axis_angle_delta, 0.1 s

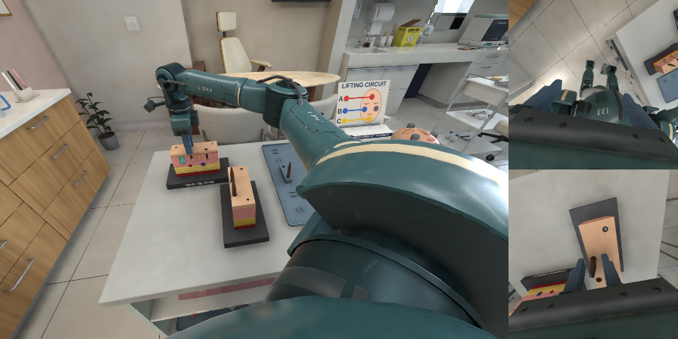R 578 -364 1021, 0 0 -100, 75 -66 0, 30. L 257 131 1387, 0 0 -100, 0 -100 0, 110. Base. Head -52 40. Camera 82 -67 1378, 47 -60 -64, -79 -62 0

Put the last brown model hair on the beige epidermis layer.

right position: 0.0 0.0 0.8; rotation: 0.32 -0.94 0.10 0.1
base: 0.0 0.0 0.0
